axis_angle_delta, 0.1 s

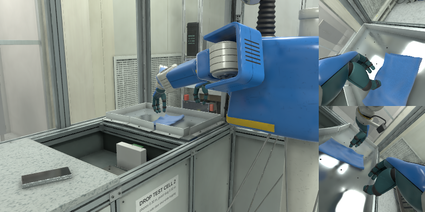R 465 -264 119, 5 -1 -100, 98 -21 5, 30, tips 15 24 125, 21 69 126, 4 69 126. L 651 -151 64, -24 6 -97, -94 25 25, 36, tips 15 -21 125, 21 -73 125, 4 -72 125. Base. Camera -297 1019 418, 62 -75 -21, -77 -63 -1

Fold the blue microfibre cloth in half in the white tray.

right position: 0.0 0.0 0.0; gripper: 3.0; thumb: 0.0 0.0 0.0; index: 0.0 0.0 0.0; middle: 0.0 0.0 0.0
left position: 0.1 -0.1 -0.2; rotation: -0.19 -0.92 0.34 2.9; gripper: 3.6; thumb: 0.0 0.0 0.0; index: 0.0 0.0 0.0; middle: 0.0 0.0 0.0
base: 0.0 0.0 0.0
